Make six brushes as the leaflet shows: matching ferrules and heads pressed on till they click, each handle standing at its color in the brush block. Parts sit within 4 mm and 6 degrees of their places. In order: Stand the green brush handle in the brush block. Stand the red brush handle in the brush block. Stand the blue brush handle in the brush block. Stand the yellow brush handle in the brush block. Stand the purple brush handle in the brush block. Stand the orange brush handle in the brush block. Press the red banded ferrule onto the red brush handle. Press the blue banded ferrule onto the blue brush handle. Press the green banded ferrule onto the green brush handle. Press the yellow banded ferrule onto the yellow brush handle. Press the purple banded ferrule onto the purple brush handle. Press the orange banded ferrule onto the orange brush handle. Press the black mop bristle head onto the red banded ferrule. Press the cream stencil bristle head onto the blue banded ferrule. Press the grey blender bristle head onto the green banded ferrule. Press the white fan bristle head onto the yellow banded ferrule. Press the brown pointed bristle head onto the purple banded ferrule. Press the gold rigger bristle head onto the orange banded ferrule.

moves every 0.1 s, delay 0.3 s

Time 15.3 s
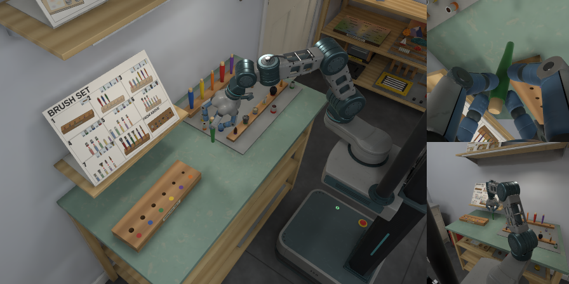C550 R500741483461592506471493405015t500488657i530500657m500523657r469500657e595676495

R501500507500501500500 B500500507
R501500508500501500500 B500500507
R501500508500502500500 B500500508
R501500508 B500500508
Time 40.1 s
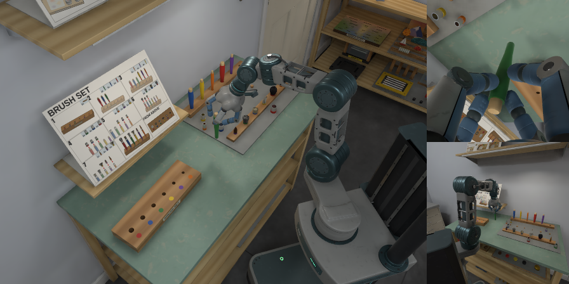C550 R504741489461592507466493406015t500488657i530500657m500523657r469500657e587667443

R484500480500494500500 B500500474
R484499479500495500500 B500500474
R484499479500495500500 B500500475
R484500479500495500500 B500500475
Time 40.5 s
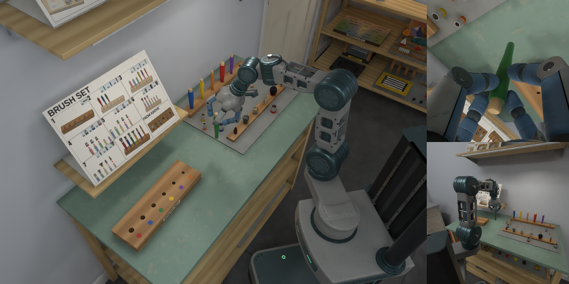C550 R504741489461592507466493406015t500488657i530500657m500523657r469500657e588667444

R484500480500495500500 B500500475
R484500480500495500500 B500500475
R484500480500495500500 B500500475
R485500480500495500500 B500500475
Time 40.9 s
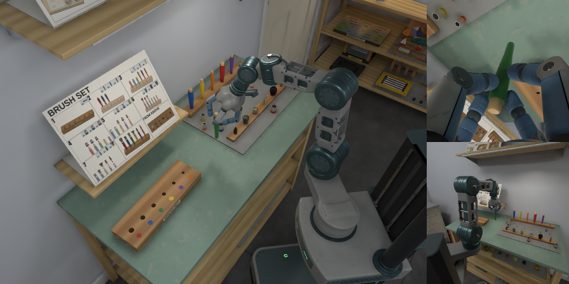C550 R504741489461592507466493406015t500488657i530500657m500523657r469500657e588667445

R485499480500495500500 B500500475
R484499479500494500500 B500500475
R484500479500494501500 B500500475
R484500480500495501500 B500500475
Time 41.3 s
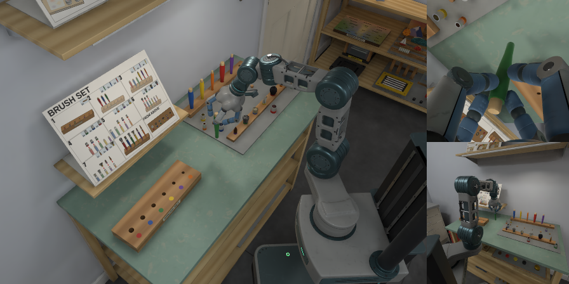C550 R505741489461592508465493406015t500488657i530500657m500523657r469500657e589667446

R485500480499495500500 B500500475
R484500480499495500500 B500500476
R484500480500495500500 B500500476
R484500480500495500500 B500500476
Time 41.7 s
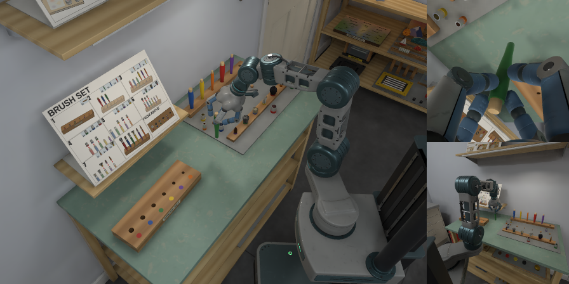C550 R505741489461592508466493406015t500488657i530500657m500523657r469500657e590667447

R485500480500495500500 B500500476
R485500481500495500500 B500500477
R485500481500495500500 B500500477
R485500481500495500500 B500500477
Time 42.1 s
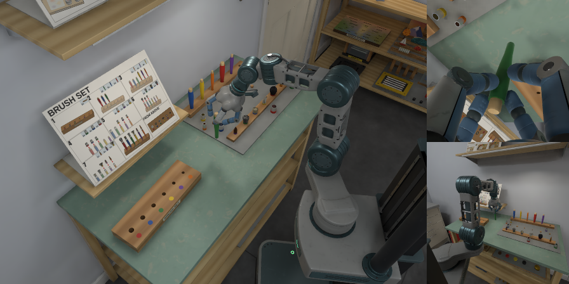C550 R504741489461592507466493406015t500488657i530500657m500523657r469500657e590667448

R486500481500495500500 B500500477
R486499481500495500500 B500500477
R486499481500495500500 B500500477
R485500482500496500500 B500500478
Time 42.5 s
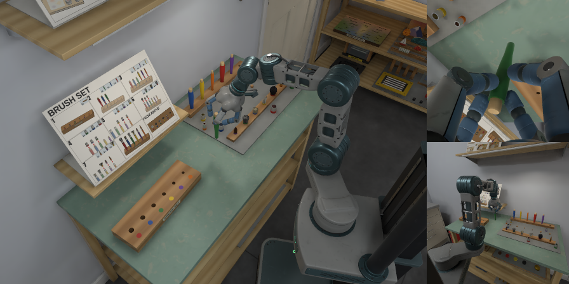C550 R504741489461592507466493406015t500488657i530500657m500523657r469500657e591667449

R486500482500496500500 B500500479
R486500482500495500500 B500500479
R486500482500495501500 B500500479
R486500483500496501500 B500500479
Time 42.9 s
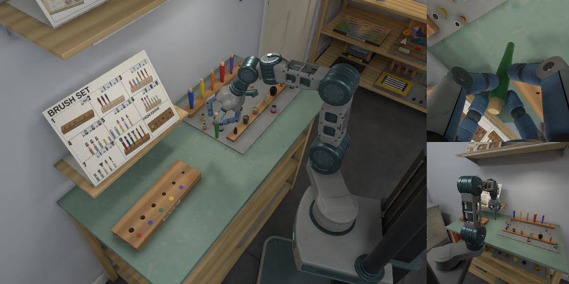C550 R504741489461592507466493406015t500488657i530500657m500523657r469500657e591667449

R487500483500496500500 B500500480
R488500483500496500500 B500500480
R488500483500496500500 B500500480
R488500484500495500500e495501502 B500500481
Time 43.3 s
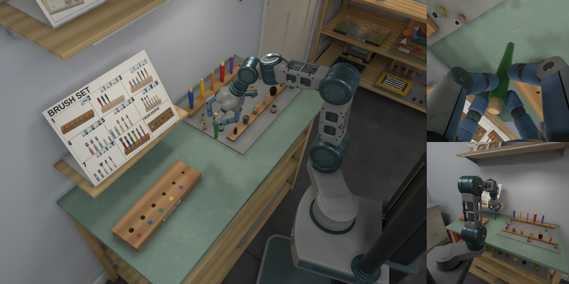C550 R504741488461592508466493406015t500488657i530500657m500523657r469500657e592667450

R487500485500495500500 B500500482
R488499485499496500500 B500500482
R488500484499496500500 B500500482
R488500485500496500500 B500500482
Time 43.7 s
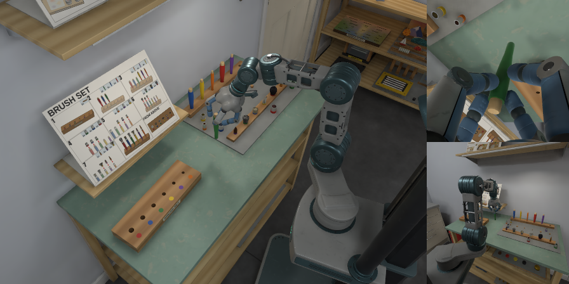C550 R504741488461592507467493406015t500488657i530500657m500523657r469500657e592667452

R489500486500497500500 B500500483
R489499486500497500500 B500500484
R489500486500496500500 B500500484
R489500486500496500500 B500500484
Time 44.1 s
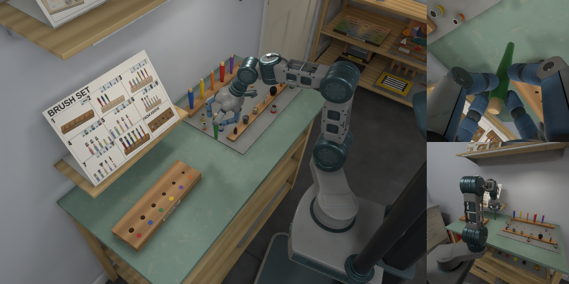C550 R504741488461592507467493406015t500488657i530500657m500523657r469500657e593667453

R490500487500497501500 B500500485
R491500488500497501500 B500500486
R491500488500497500500 B500500486
R491500488500497500500 B500500487
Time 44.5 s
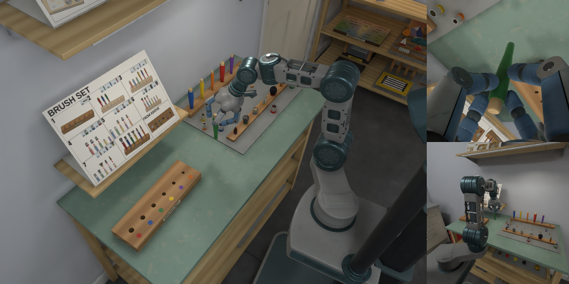C550 R503741487461592507467493406015t500488657i530500657m500523657r469500657e593667453

R491500488500497500500 B500500487
R492499489500497500500 B500500488
R492499490500497500500 B500500488
R492500490500498500500 B500500489
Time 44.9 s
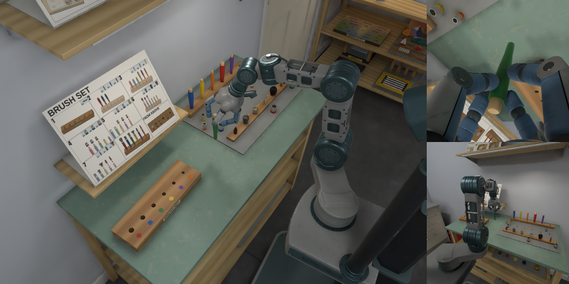C550 R503741487461592507467493406015t500488657i530500657m500523657r469500657e593667454

R493500490500498500500 B500500489
R493500491500498500500 B500500490
R493500492500498500500 B500500491
R493500491500497500500 B500500491
